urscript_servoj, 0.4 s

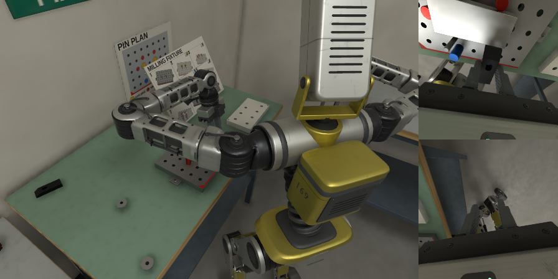R joints 91 81 -76 130 -80 102 -94, 311 -312 158, 0 0 -100, -60 -80 0, 36. L joints 93 53 -88 119 108 -88 -74, 337 160 121, -20 -17 -97, 64 -77 0, 28. Torso joints 405. Base. Camera -337 424 740, 70 -24 -67, -31 -95 2
servoj([1.5920, 1.4187, -1.3252, 2.2657, -1.3954, 1.7742, -1.6369]) # right
rq_move(171) # right
servoj([1.6211, 0.9329, -1.5446, 2.0851, 1.8790, -1.5405, -1.2958]) # left
rq_move(191) # left
set_torso([0.405])
set_base([0.000, 0.000, 0.0000])

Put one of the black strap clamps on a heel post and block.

servoj([1.6006, 0.9359, -1.5537, 2.0839, 1.8569, -1.5258, -1.3044]) # left
rq_move(254) # left
set_base([0.000, 0.000, -0.0001])
